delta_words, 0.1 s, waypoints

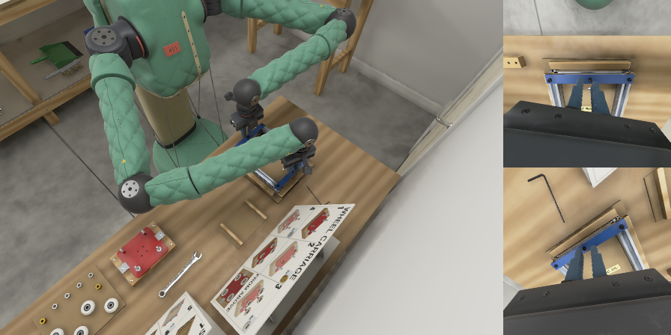R 158 884 500, 0 100 0, -90 0 -44, 16. L -4 884 651, 0 100 0, 83 0 56, 16. Base. Camera 974, 1 87 49, 100 -2 0

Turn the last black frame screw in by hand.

R left 6 up 1 near 7 ccw 25 L left 5 up 2 near 6 ccw 26 B500500500
